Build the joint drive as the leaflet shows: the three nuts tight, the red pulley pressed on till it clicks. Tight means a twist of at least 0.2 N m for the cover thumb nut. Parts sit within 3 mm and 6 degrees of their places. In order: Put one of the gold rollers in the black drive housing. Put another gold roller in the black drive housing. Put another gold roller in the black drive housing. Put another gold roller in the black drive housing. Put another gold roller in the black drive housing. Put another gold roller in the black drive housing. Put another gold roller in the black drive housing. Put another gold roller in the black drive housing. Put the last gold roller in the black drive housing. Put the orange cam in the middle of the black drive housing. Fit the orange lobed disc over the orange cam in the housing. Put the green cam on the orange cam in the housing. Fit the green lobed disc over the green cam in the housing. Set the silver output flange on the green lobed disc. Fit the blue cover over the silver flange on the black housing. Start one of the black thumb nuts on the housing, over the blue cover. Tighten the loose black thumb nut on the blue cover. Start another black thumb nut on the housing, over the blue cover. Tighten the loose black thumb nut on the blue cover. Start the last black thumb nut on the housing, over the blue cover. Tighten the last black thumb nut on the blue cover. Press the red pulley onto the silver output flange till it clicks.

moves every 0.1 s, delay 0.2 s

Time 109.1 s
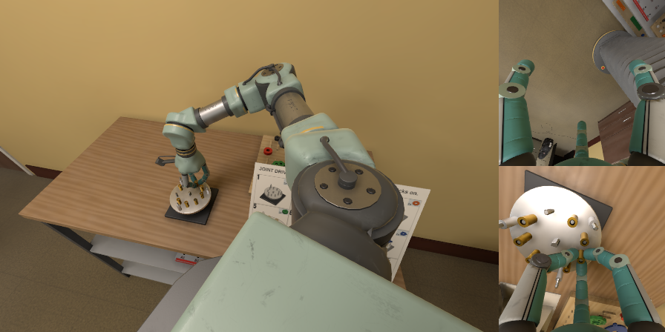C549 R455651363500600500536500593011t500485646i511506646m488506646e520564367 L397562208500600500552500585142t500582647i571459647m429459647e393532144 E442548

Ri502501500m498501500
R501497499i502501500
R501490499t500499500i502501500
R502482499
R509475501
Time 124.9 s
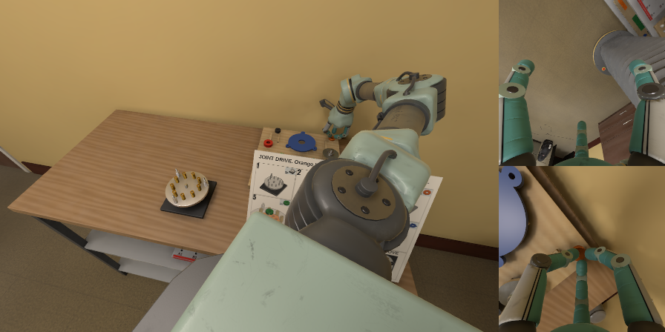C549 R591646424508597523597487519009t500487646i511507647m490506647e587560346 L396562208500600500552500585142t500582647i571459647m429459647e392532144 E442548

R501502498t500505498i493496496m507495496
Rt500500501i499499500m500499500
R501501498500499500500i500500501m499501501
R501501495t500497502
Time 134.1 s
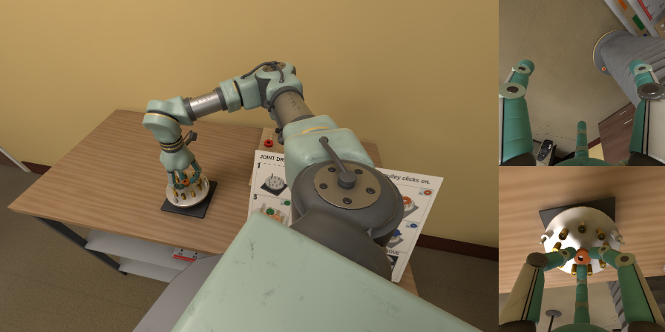C549 R451636353500600500563500422022t500482647i516510646m483510646e519563367 L397562208500600500552500585142t500582647i571459647m429459647e393532144 E442548

hold
hold
R501500498500497500500
R501502498500495500500
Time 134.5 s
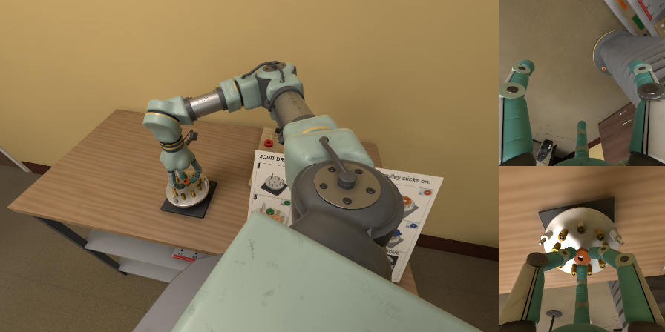C549 R452636353500600500562500422022t500482647i516510646m483510646e519563367 L397562208500600500552500585142t500582647i571459647m429459647e393532144 E442548

R501502498
R501502499
R501501499
R501502499
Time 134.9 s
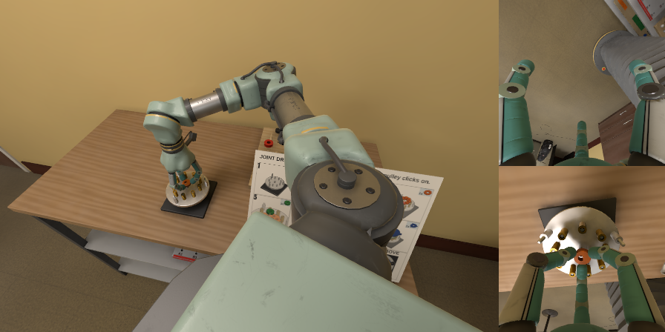C549 R452637353500600500566500425022t500482647i516510646m483510646e519563367 L397562208500600500552500585142t500582647i571459647m429459647e393532144 E442548

R501502499
hold
R501500499
hold
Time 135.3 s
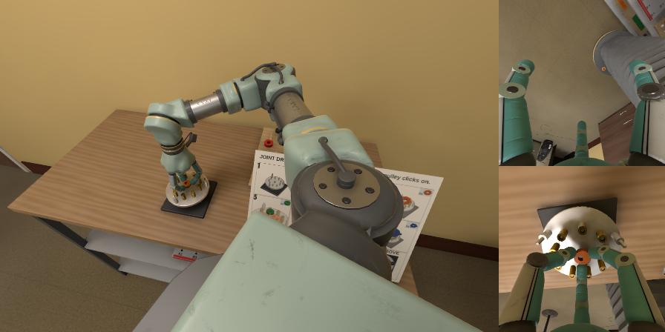C549 R452638353500600500566500424022t500482647i516510646m483510646e519564367 L397562208500600500552500585142t500582647i571459647m429459647e393532144 E442548

hold
R501505499
R501510499
R501510499
R501506500
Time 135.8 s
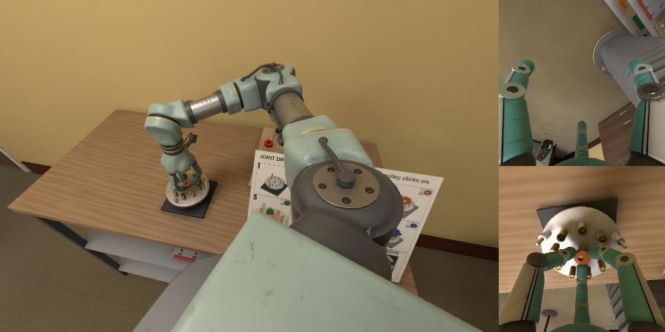C549 R452639353500600500566500424022t500482647i517510646m483510646e519565367 L397562208500600500552500585142t500582647i571459647m429459647e393532144 E442548

hold
Rm507498497
hold
hold
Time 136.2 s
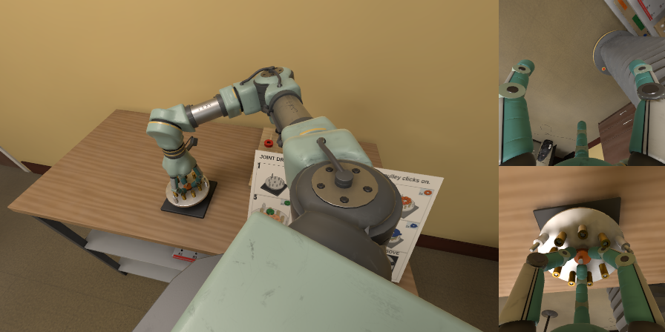C549 R452641353500600500566500424022t500482647i517510646m483510646e519566367 L397562208500600500552500585142t500582647i571459647m429459647e393532144 E442548

Rt500503499i497498499m503499499
Rt500499500i499500500m500499500
Rt500498500i501501500m499501500
Rt500497500i503501500m498501500
Rt500496500i504502500m497502500
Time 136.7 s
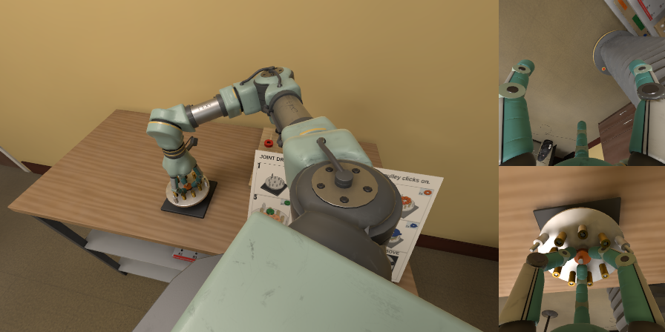C549 R452641353500600500565500424024t500481647i517510647m482510646e519566367 L397562208500600500552500585142t500582647i571459647m429459647e393532144 E442548

Rt500496500m497503500
R501499499i503502500m497503500
Rt500497500i503501500m497503500
R501495499i503501500
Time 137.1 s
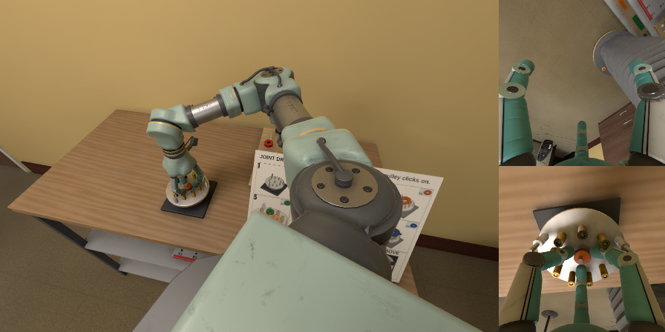C549 R452641353500600500565500424030t500477646i520512646m479511646e519566367 L397562208500600500552500585142t500582647i571459647m429459647e393532144 E442548

R501489499t500498501
R501486499t500500501i501500500m499502500
Rt500501500i499499500m500501500
Rt500500499m502499500
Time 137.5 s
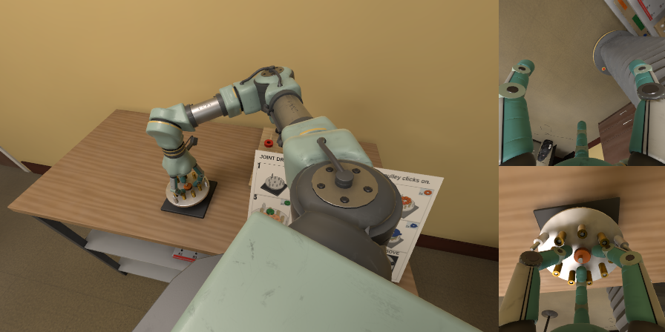C549 R452639353500600500565500424036t500475647i523513646m477513646e519565367 L397562208500600500552500585142t500582647i571459647m429459647e393532144 E442548

hold
Rt500499500
hold
R501494499t500491500i508505500m492505500
R501486499t500482500i516509500m484509500
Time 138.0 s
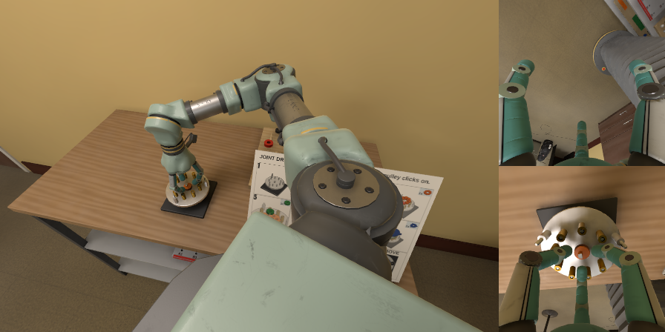C549 R452638353500600500566500424034t500475646i521512646m479512646e519564367 L397562208500600500552500585142t500582647i571459647m429459647e393532144 E442548

R507479501t500476500i522512500m478512500
R518475505501501500500t500481500i518510500m482510500
R533478510t500489500
R549484515500502500500i507504500m495503500
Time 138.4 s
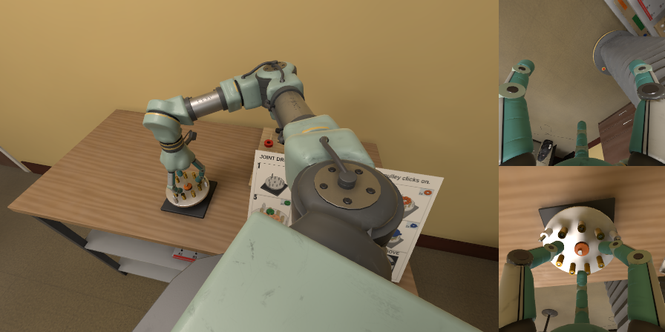C549 R453633353500600500566500424074t500454647i539522647m461522646e522561368 L397562208500600500552500585142t500582647i571459647m429459647e393532144 E442548

R561492518
R568496519500502500500i501501500
R570498517500502500500
R571499516500502500500
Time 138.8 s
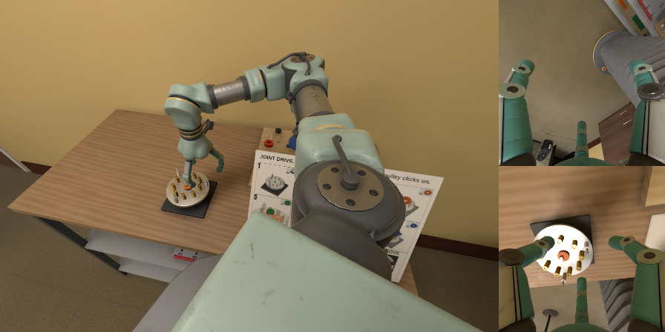C549 R471628359500600500564500423090t500447647i546526646m454526646e544558367 L397562208500600500552500585142t500582647i571459647m429459647e393532144 E442548

R571499513500502500500
R571499511500502499500
R572498508
R572499505500502499500e558493463 Le499501501
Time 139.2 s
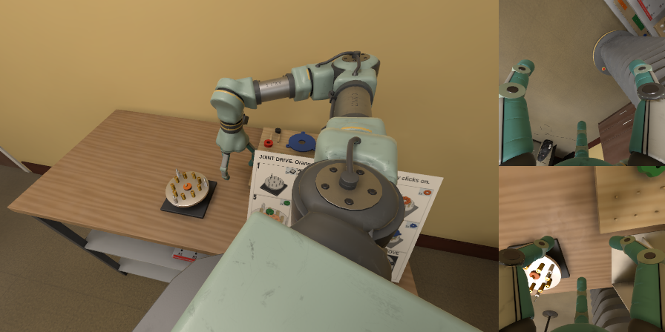C549 R497628365499600500562501421091t500447647i546527646m454526646e569555358 L397562208500600500552500585142t500582647i571459647m429459647e392532144 E442548

R573499502500502500500e556494458
R572499499500502500500e551494455
R573498496500502500500e548491451
R572498494e542491450
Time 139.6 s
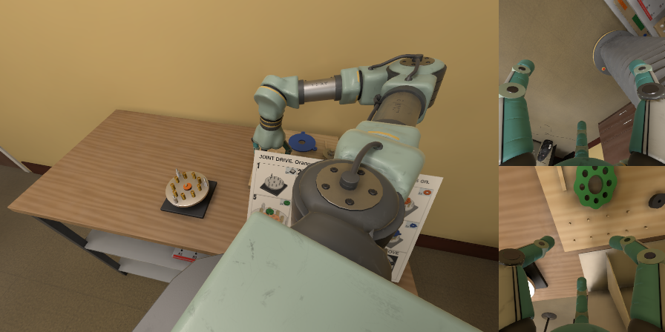C549 R523628368500600500560500420091t500447647i546527646m454526646e591552343 L397562208500600500552500585142t500582647i571459647m429459647e392532144 E442548

R572499492500502500500e538489448
R572500489e533488447
R568504488500502499500e528491450
R562512488500502499500e521497458
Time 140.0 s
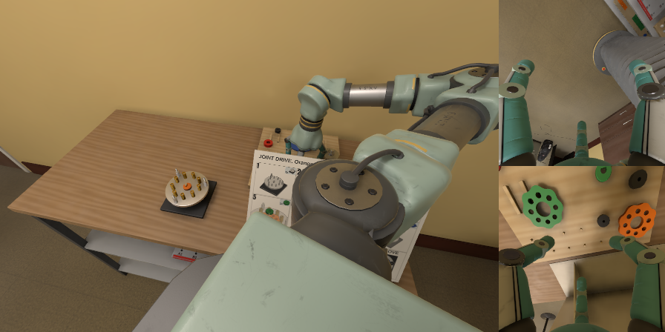C549 R550628366499600500558500419091t500447647i546527646m454526646e606548323 L396562208500600500552500585142t500582647i571459647m429459647e392532144 E442548

R549521491
R534528494500502500500
R519529496
R508524498
